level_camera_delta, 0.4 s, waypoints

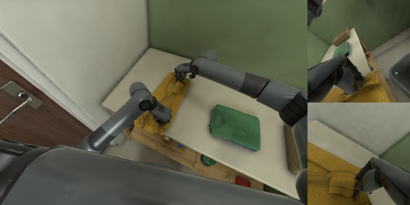R 156 541 509, 0 100 -1, -69 0 72, 0, tips 16 38 125, 24 53 126, 6 54 125, -13 48 121. L 39 562 236, 0 100 0, -96 0 28, 0, tips 15 -36 123, 23 -46 123, 6 -48 124, -13 -48 121. Base. Head 11 57. Camera 1402, 0 84 54, 100 0 0

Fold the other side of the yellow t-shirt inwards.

R472525514500504500500t505533484i498480491m500489495r500500500 L480515511500500500500t505474489i499515492m500508496r500500500 B500500500
